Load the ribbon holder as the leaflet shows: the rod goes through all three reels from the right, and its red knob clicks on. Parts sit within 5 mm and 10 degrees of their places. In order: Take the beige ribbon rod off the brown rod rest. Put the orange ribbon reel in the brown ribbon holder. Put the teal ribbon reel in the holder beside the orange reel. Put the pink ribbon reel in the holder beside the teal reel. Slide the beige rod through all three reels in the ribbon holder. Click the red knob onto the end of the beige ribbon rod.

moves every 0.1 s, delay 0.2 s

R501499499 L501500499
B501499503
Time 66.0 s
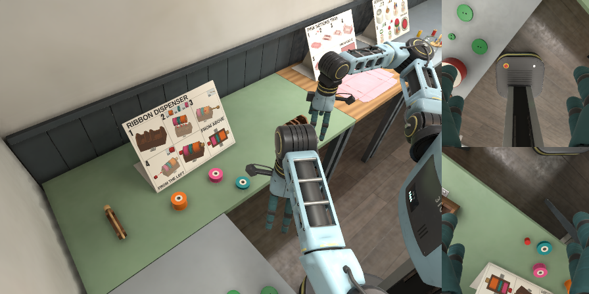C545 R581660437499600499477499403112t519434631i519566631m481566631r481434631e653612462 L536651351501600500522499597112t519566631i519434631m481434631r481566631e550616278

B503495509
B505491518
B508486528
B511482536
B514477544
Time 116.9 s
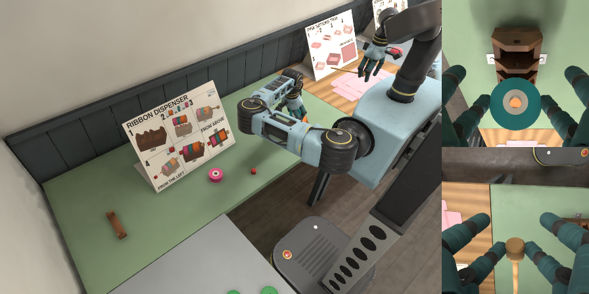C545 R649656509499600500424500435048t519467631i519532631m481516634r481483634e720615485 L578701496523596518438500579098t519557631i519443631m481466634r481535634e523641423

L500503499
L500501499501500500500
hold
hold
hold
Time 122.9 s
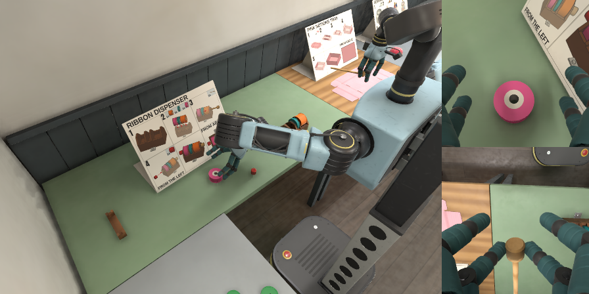C545 R649656509499600500424500435048t519467631i519532631m481516634r481483634e720616486 L493710432423556468461499592099t519558631i519443631m481443631r481558631e507633398

L500501499
hold
hold
hold
L500503499
L499506498
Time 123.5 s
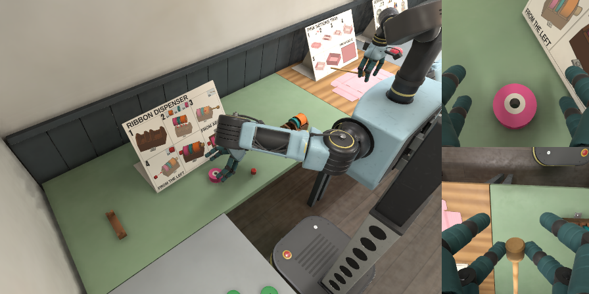C545 R649656509499600500424500435048t519467631i519532631m481516634r481483634e720616486 L493712432423555468461499592099t519558631i519443631m481443631r481558631e507633398

L498512498500501500500
L497516498
L497518498
L498517498
L498513498
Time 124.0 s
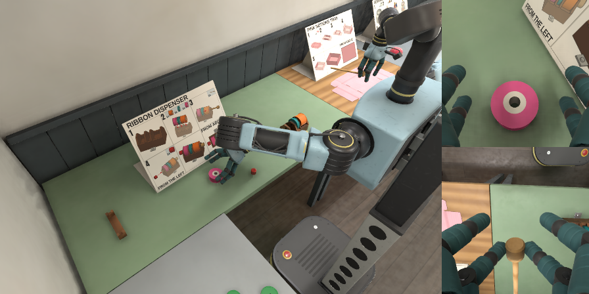C545 R649656509499600500424500435048t519467631i519532631m481516634r481483634e720616486 L492716432423555468461499592099t519558631i519443631m481443631r481558631e507635398

L499508498500500500500
hold
L500502499
hold
hold
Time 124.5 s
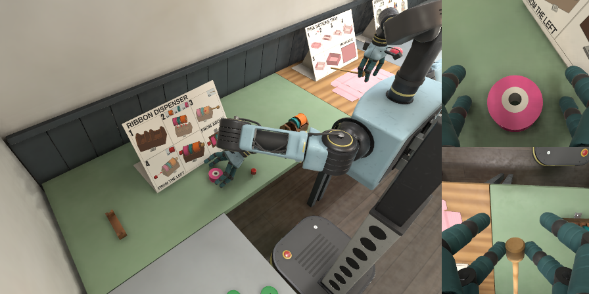C545 R649656509499600500424500435048t519467631i519532631m481516634r481483634e720616486 L491720431423555468461500592099t519558631i519443631m481443631r481558631e508638400

hold
Lm500506500r500494500
Lm500517502r500484502
Lm500519502r500481502
Lm500519501r500481501
Lm500517500r500483500
Lm500515500r500485500
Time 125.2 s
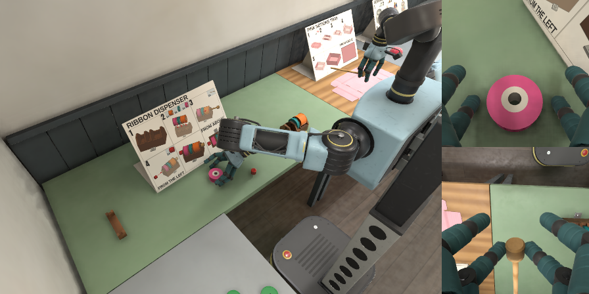C545 R649656509499600500424500435048t519467631i519532631m481516634r481483634e720616486 L491720431423555468461500592099t519558631i519443631m481455633r481546633e508638400

Lm500514500r500486500
Lm500516499r500485499
Lm500516498
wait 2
L500496499
L501491500
L506484504502500497500
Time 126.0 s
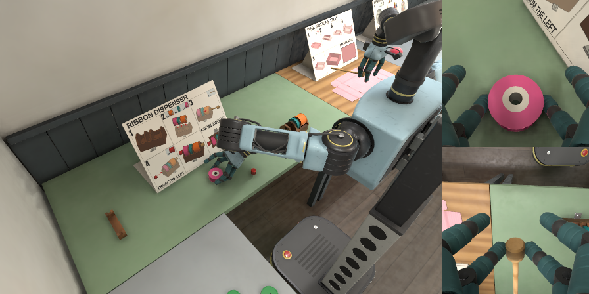C545 R649656509499600500424500435048t519467631i519532631m481516634r481483634e720616486 L491720431423555468461500592099t519558631i519443631m481466634r481535634e508638400

L513479510504499494500
L525476519506498489500
L537476528509497485500
L547479535511496481500
L552482539513495478500
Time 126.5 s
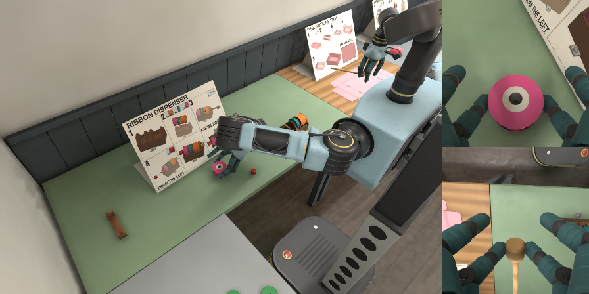C545 R649656509499600500424500435048t519467631i519532631m481516634r481483634e720616486 L497713436428562470460498592099t519558631i519443631m481466634r481535634e507634398

L555485541513495476500e504494513
L556486542514495475500
L557486542514495475500
L558486541515495475500
L558487541515495475500
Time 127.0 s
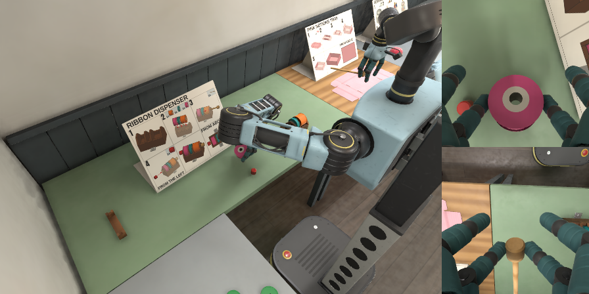C545 R649656509499600500424500435048t519467631i519532631m481516634r481483634e720616486 L522706455457588481452495588099t519558631i519443631m481466634r481535634e509632404

L558487541515495475500
L558487542515496475500
L558488542515495474500
L559488543515495474500
L558489543515495475500
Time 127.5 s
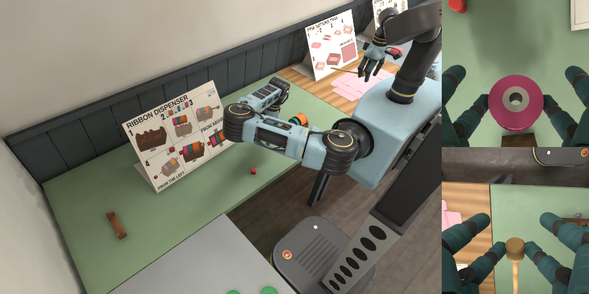C545 R649656509499600500424500435048t519467631i519532631m481516634r481483634e720616486 L547701473491600499445496583099t519558631i519443631m481466634r481535634e512635410

L555493540514496477500
L548497534513496480500
L536504525510497484500
L524509517508498489500
L514511509
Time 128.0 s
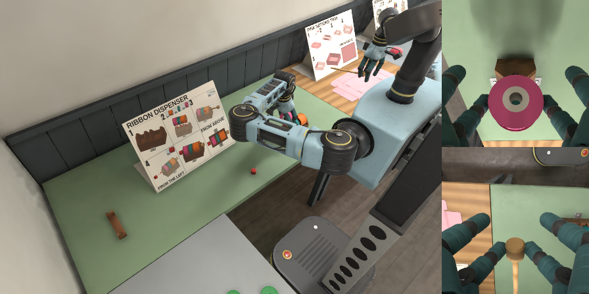C545 R650656509499600500424500435048t519467631i519532631m481516634r481483634e720616486 L569699489521596517439499579099t519558631i519443631m481466634r481535634e517641416

L506510503503499497500
hold
L500503499
hold
hold
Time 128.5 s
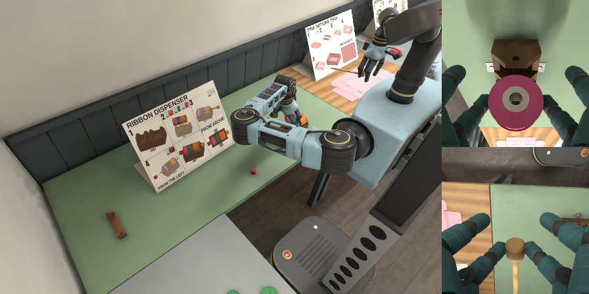C545 R649656509499600500424500435048t519467631i519532631m481516634r481483634e720616486 L573702492526594521438500579099t519558631i519443631m481466634r481535634e518645416

hold
L500500499
hold
L501501500
L502503500500500499500
L502504500
L502505500
L501506500
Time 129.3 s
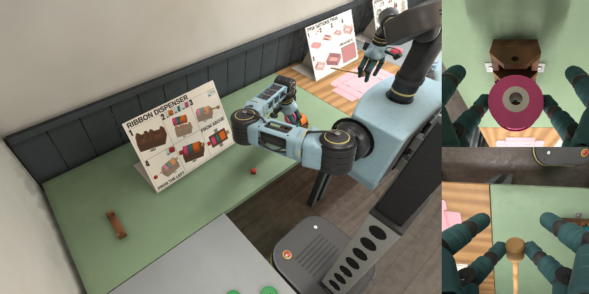C545 R649656509499600500424500435048t519467631i519532631m481516634r481483634e720616486 L573703492526594521438500579099t519558631i519443631m481466634r481535634e518645416

L501506500501500500500
L502505500
L502503500
L502502500501500499500
L501503500502500497500
